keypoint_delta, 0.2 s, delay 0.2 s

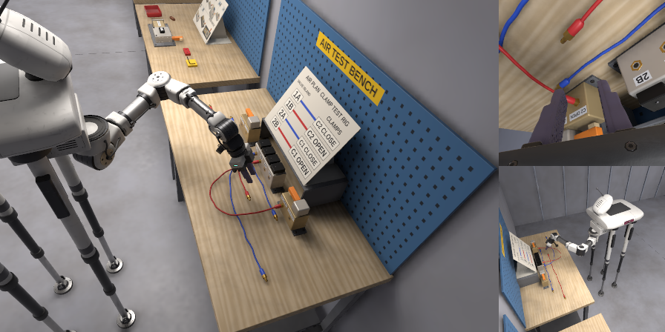R 101 893 807, 47 87 -13, 27 0 96, 36. Base. Camera 1880, 8 72 69, 99 -11 0

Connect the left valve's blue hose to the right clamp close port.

R519509413472497474502498461 B500500500
